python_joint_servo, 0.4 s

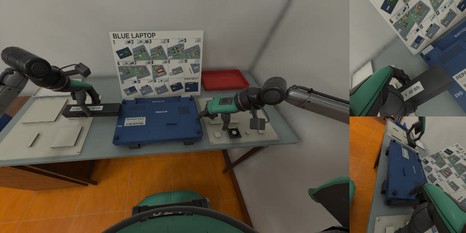R joints 40 79 -45 131 84 -50 -15, 385 -180 56, 0 0 -100, 50 86 0, 62, tips 15 -6 124, 15 99 125, 6 43 75, -10 40 66, -21 39 60. L joints 37 52 -21 113 52 -95 31, 480 279 81, -27 -1 -96, -96 1 27, 45, tips 15 -18 125, 24 -77 126, 6 -78 125, -10 -43 56, -22 -41 51. Torso joints 236. Base. Head -6 46. Camera 136 -8 454, 59 -7 -80, -10 -100 1
right.servo_j([0.698, 1.382, -0.788, 2.288, 1.465, -0.881, -0.260])
right.gripper.move(0.062)
right.move_thumb(0.015, -0.006, 0.124)
right.move_index(0.015, 0.099, 0.125)
right.move_middle(0.006, 0.043, 0.075)
right.move_ring(-0.010, 0.040, 0.066)
right.move_little(-0.021, 0.039, 0.060)
left.servo_j([0.643, 0.914, -0.370, 1.973, 0.916, -1.656, 0.538])
left.gripper.move(0.045)
left.move_thumb(0.015, -0.018, 0.125)
left.move_index(0.024, -0.077, 0.126)
left.move_middle(0.006, -0.078, 0.125)
left.move_ring(-0.010, -0.043, 0.056)
left.move_little(-0.022, -0.041, 0.051)
torso.move(0.236)
base.move(0.000, 0.000, 0.000)
head.move(-0.100, 0.798)

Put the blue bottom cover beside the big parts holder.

right.servo_j([0.660, 1.373, -0.815, 2.258, 1.445, -0.839, -0.294])
right.move_thumb(0.015, -0.005, 0.125)
right.move_index(0.016, 0.098, 0.125)
right.move_little(-0.021, 0.039, 0.059)
left.servo_j([0.344, 1.171, -0.096, 1.957, 1.118, -1.486, 0.386])
left.gripper.move(0.030)
left.move_thumb(0.020, -0.059, 0.110)
left.move_index(0.021, -0.055, 0.120)
left.move_middle(0.006, -0.056, 0.118)
